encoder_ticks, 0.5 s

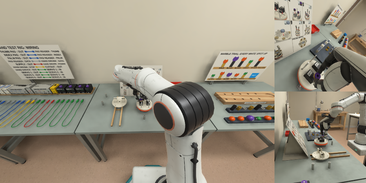R joints -29 15 94 -68 100 81, 579 134 106, -1 -2 -100, 28 -96 1, 9, tips 22 44 177, 22 86 178, 10 64 90, -14 61 80, -32 59 72. Torso joints 358. Base. Camera 27 158 620, 78 1 -62, 1 -100 0
1715,2218,3120,1280,3183,2967,9,22,44,177,22,86,178,10,64,90,-14,61,80,-32,59,72,358,0,0,2048

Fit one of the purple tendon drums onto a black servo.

1720,2215,3137,1289,3151,2980,0,22,50,176,23,80,177,9,63,91,-14,60,81,-31,59,73,358,0,0,2048
